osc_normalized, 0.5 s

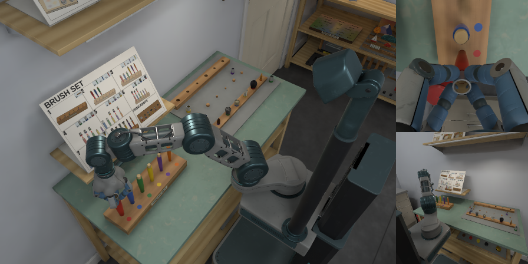R 490 472 170, 0 0 -100, -74 68 0, 18, tips 0 -18 157, 18 0 156, 0 20 157, -20 0 156. Base. Camera -86 751 1184, 39 -52 -76, -80 -60 0

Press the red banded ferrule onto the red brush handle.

[-0.003, 0.002, -0.023, 0.000, 0.000, 0.000, 0.97, 0.000, 0.054, -0.037, -0.071, 0.000, -0.052, 0.000, -0.072, -0.060, 0.077, 0.000, -0.052, 0.000, 0.000, 0.000]
